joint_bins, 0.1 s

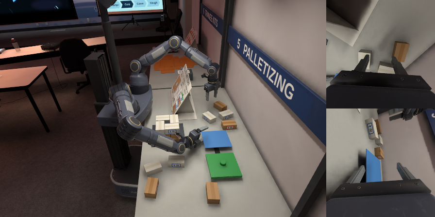R joints 62 73 38 89 51 38 -54, 562 -236 76, 64 75 -18, 22 4 97, 95. L joints -11 62 -2 62 -20 61 -28, 613 106 131, 0 0 -100, 75 66 0, 66. Torso joints 582. Base. Camera 530 -1178 919, -18 80 -57, 98 17 -7

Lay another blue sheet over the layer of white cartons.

128 128 128 128 128 128 128 220 128 128 128 128 128 128 128 152 128 128 128 128
